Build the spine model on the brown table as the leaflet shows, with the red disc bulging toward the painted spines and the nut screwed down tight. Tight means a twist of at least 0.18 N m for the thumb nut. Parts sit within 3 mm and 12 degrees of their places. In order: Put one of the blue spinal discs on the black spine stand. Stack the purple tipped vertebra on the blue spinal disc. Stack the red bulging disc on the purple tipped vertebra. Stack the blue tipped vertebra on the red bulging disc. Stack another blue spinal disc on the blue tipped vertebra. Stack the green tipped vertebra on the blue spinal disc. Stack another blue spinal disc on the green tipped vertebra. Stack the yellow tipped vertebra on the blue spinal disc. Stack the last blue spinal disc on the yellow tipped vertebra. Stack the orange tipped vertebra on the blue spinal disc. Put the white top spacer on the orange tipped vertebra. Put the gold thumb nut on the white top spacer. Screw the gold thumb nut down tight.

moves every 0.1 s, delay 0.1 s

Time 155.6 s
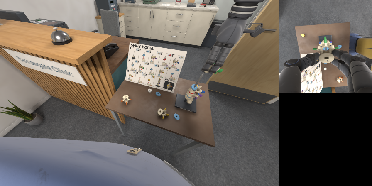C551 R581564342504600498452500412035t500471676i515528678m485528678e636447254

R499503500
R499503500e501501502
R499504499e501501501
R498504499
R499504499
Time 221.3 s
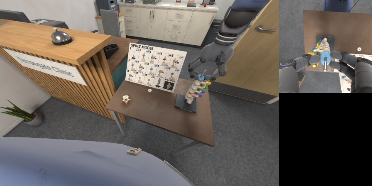C551 R581584342502600499407502536025t500475658i515522659m485522659e648463264

hold
hold
Rt500502499i500498500
Rt500501500i500499500m500499500
Rt500499500i500501500m500501500
Rt500497500i500503500m500503500
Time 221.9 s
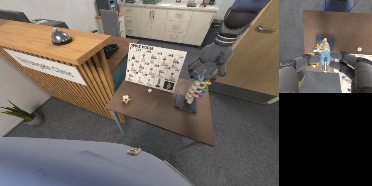C551 R581584342502600499407502536026t500474659i515523660m485523660e648464264

Rt500496500i500504500m500504500
hold
Ri500503500
Rm500501500
Rm500501500
hold
Rt500501500
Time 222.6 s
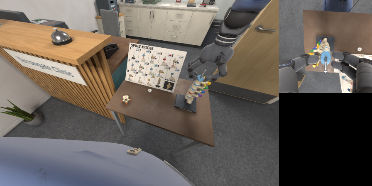C551 R581584342502600499407502536034t500471658i515527660m485527660e648464264

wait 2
R499494500t500499500i500501500m500501500
R499489500t500498500i500503500m500502500
R499483500m500502500e496492493
R499480500t500498500m500502500
R498482500
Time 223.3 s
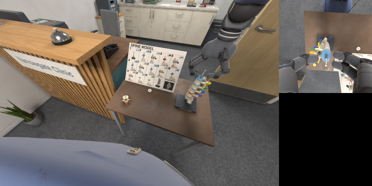C551 R581577342502600499407502536038t500469658i515530660m485530660e647460261

R499487500m500501500
R499493499
hold
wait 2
Rt500497503i500503503m500503503
Rt500486512i500515512m500515512
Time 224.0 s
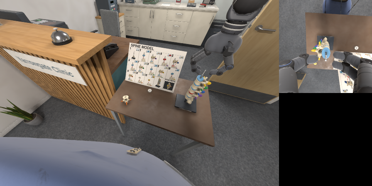C551 R581574342502600499407502536039t500468659i515530660m485530660e646459260

Rt500465520i500537519m500537519
Rt500450515i500545515m500545515
Rt500458505i500538506m500538506
hold
Rt500490498i500513498m500512498
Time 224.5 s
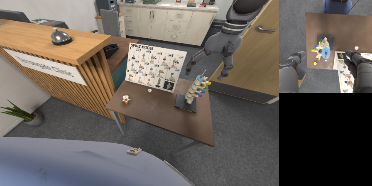C551 R581574342502600499407502536149t500412678i515584679m485584679e646459260

hold
Rm500504499
R498496500t500501500i500499500m500501500
R498491499t500501500i500499500
R496485498m500499500
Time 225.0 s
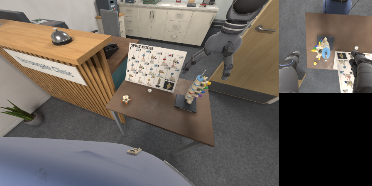C551 R581574342502600499407502536152t500409677i515589678m485590678e646458259

R494480497t500504501i500497501m500496501
R487478496501499500500t500504500i500495500m500493500e494490492
R478478496501497501500m500496499e491489495
R470482496501496501500t500509499i500489499m500490499e489490501
R465488498502496500500t500510499i500490499m500491499e488493507
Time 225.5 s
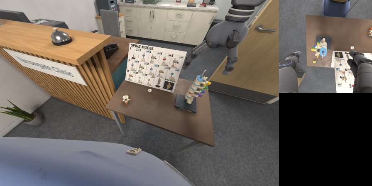C551 R572563340501600501405501532143t500416677i515582678m485581678e641453257

R464493500502496500500t500509500i500489500m500489500e487495511
R464496501501496500500t500507500i500495500m500495500e487496513
R464498501501496501500t500506500i500494500m500495500e487496514
R464500501502495501500t500506499i500495500m500495500
R465502501502496500500t500507499i500495500m500495500
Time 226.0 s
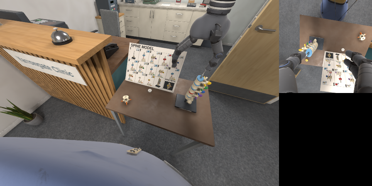C551 R554561341501600504403500525117t500429677i515569678m485570678e632449264

R465505501502496500500t500507500i500495500m500495500
R465507502502496500500t500508500i500495500m500495500e483500519
R465507503502496500500t500506500i500495500m500495500e482499519
R464508503502496500500t500507500i500494500m500495500e481500520
R464509504502496501500i500494500m500495500e481502522
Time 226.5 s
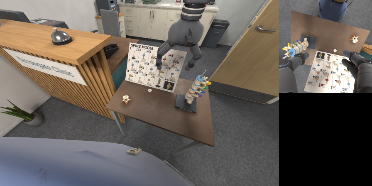C551 R535565343502600508402501518100t500440676i515562678m485562678e620447276

R466511504501496501500t500506500i500494500m500495500e482504522
R467512503502496500500i500494500m500495500e481504522
R467512502502496500500t500506500i500495500m500495500e480504521
R466512503502496501500t500499500i500495500m500495500e479504521
R466514503502497501500t500504500i500495500m500495500
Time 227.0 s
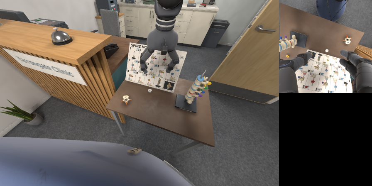C551 R519571345502599510401501511086t500447677i515554678m485556678e607448288

R468515503502497500500t500504500i500495500m500495500
R469516503502497500500i500495500m500495500
R469516504502497501500t500505500i500495500m500495500
R469518504501496501500t500505500i500495500m500495500e476509520
R470519504502496500500t500505500i500495500m500495500
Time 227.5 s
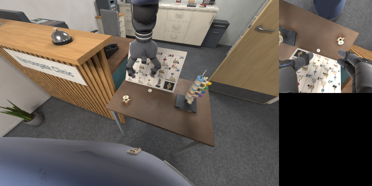C551 R500582347501599513400500504072t500453677i515546678m485548678e593452300

R471521503502497500500t500505500i500495500m500495500
R473523503502497500500m500495500
R476526502t500503500i500496500m500495500
R478527501501498501500i500498500m500499500e480515520
R480528501501498501500t500505500i500496500m500497500e481515519
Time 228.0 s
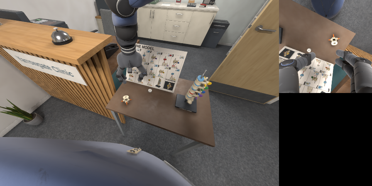C551 R487595349501599515400501499060t500458677i515541678m485541678e579458311

R483529501502498501500t500501500i500499500m500499500e483517519
R486531501501498500500t500504500i500497500m500496500e485519519
R488532501501498500500t500501500e486521519
R489532502t500503500m500498500e487521518
R490532501t500505499i500496499m500497499e487521518
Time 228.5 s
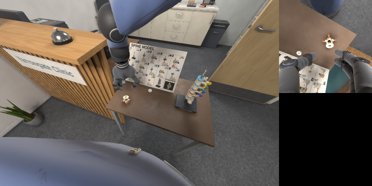C551 R480613351500599516400500496054t500462677i515538678m485538678e569468321

R492531499501499500500t500500499i500499500m500499500e489521517
R494527499t500498500e491518514
R496520499e494514510
R497512499e498510507
R498507499e500506504
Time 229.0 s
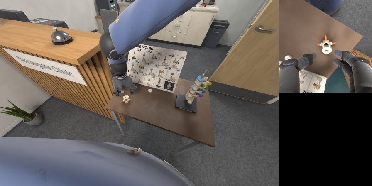C551 R477626350500599517400500495053t500462676i515537678m485537678e564477327

R499504500e500503502
hold
R499500499
hold
hold
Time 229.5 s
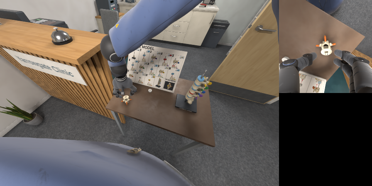C551 R477627351500599517400500495053t500462676i515537678m485537678e563477328

hold
hold
R500499499
R501499499
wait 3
R499503499t500501500m500499500
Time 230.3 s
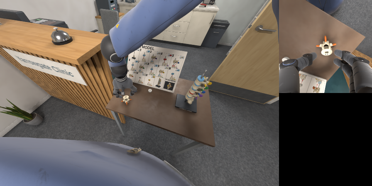C551 R477627351500599517400500495053t500462676i515537678m485537678e563477328

R499507499
R499510499
R500512499
R500514499i500499500m500499500
R500514500
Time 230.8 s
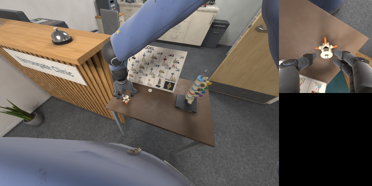C551 R477634350500599517400500495051t500462676i515536678m485536678e562482331

R500511500e500507505
R500507499500500501500e500503502
R499503499e501503502
hold
hold
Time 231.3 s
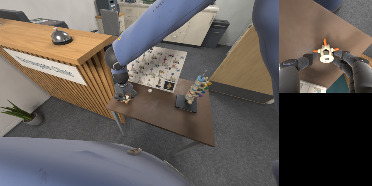C551 R477638351499599517400500495051t500462676i515536678m485536678e561484332

hold
R500499499t500505500i500495500m500495500
hold
Rt500505500i500495500m500495500
Rt500505500i500495500m500495500
Rt500505500i500495500m500495500
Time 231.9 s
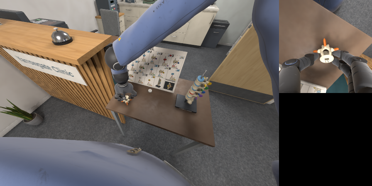C551 R477638350499599517400500495039t500468676i515530678m485530678e562484332

Rt500504500i500495500m500495500
Rt500501500i500495500m500495500
Ri500501500m500499500
Rt500505499i500498499m500497499
Rt500510497i500495498m500495498
Rt500513496i500492497m500492497
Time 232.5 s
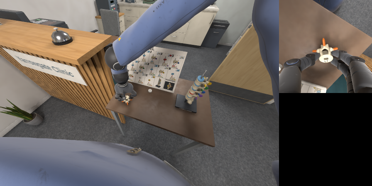C551 R477638350499599517400500495033t500471677i515527678m485527678e562484332

Ri500492498m500491498
Ri500491498m500491498
hold
hold
Rt500509497i500493498m500493498
Rt500507498i500494498m500494498
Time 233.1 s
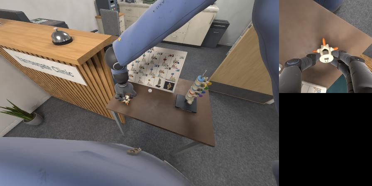C551 R477638350499599517400500495031t500473676i515526678m485526678e562484332

hold
hold
R500498499
R500496499
R500494499
R500492499
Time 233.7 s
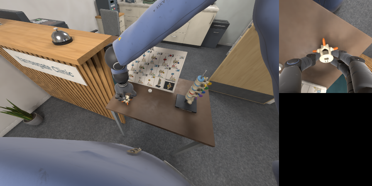C551 R477637350499599517400500495031t500472676i515526678m485526678e562484332

R500489499
R499486499
R499487499
R499489499
hold
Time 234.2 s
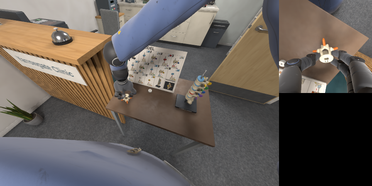C551 R477631350499599517400500495031t500472676i515526678m485526678e564480329

hold
R499499499
hold
R499498499
R501494499
R502488499500499500500
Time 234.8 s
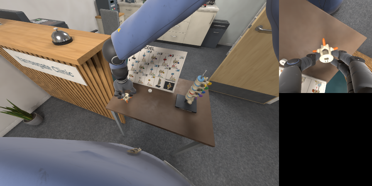C551 R477630350499599517400500495031t500472676i515526678m485526678e564479329

R503482499500497500500e508487491
R505477499500496500500
R507471499500495500500
R509467499500494499500
R511465499500494499500e520478481
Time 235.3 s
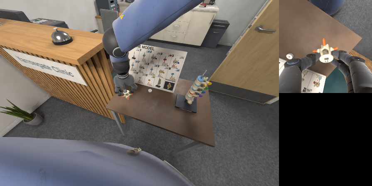C551 R480618350498598517401500488031t500472676i515526678m485526678e571470322

R512466498500494500500t500509497m500493498e522478479
R513467498500493500500t500510497i500493498
R514467498500493500500t500507498i500495499m500494499
R517468499500492500500t500509497i500494498m500493498
R519469499500492499500t500510497i500493498m500492498e527484477
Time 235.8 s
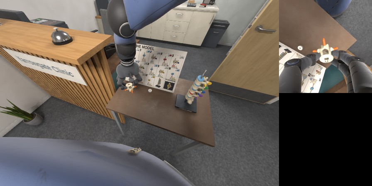C551 R489598349495598518403500474031t500473676i515526678m485526678e585459310

R521471497499492499500t500509497m500493498e526484476
R522472496499492500500t500510497m500492498e529486476
R524472497500492500500t500511497i500492498m500491498
R525473497500492499500
R525474496500492499500t500509497m500492498
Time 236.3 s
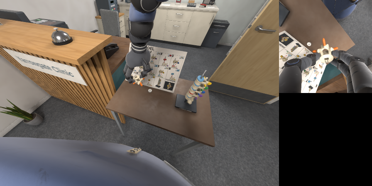C551 R500585348493598517408500461030t500473676i515526678m485526678e600451296

R525475497500493500500t500511497i500491498
R526477497499493500500e528494474
R527478496499493499500
R528479496500493499500t500509497i500492498
R529480496500493499500t500511496m500491497
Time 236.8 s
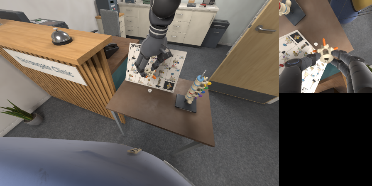C551 R515572346491598515415500448030t500473676i515526678m485526678e615448281

R530482496500493499500e526499473
R530484495499493500500e525499472
R531486494499493500500t500510497i500491497
R531486495500493499500
R532487496500493499500
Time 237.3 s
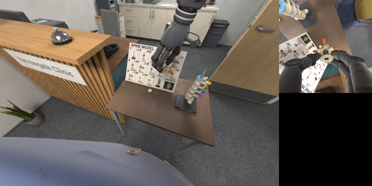C551 R534562343488598514423500436030t500473676i515526678m485526678e629448266

R532488497500493499500e522503475
R533491497500493499500e520503475
R533492497500493499500e520505476
R534495497499493499500e520507478
R534498498499494499500e518507481
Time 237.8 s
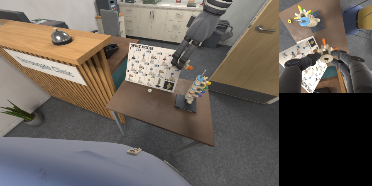C551 R553558342487598512433500426030t500473676i515525678m485526678e641450252

R534500500500494499500e517508483
R533502500500494499500e517508484
R534504500499495499500e515508486
R534505500499495499500e514509488
R529505501499496499500e512508491
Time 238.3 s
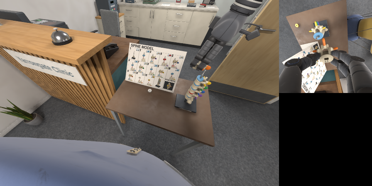C551 R571560342485598509441499419030t500473676i515525678m485526678e649455244

R524504501499497499500e509506493
R516503501499498499500e505503495
R509502500500498499500t500507498i500495499m500494499
R504501500
hold
